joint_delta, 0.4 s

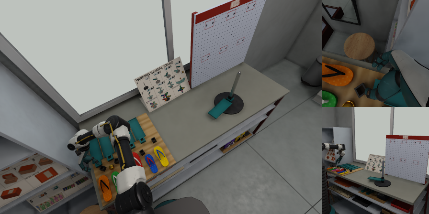R joints -20 86 81 123 -58 -18, 320 -533 65, -34 44 -83, 94 11 -33, 55, tips 15 12 124, 24 81 126, 6 82 125, -10 40 66, -21 39 60. Torso joints 330. Base. Camera -109 -75 1025, -10 -60 -79, -94 32 -12

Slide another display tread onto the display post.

R517482315704428224501t500500500i500501500m500500500r500500499l500500500 B500500500
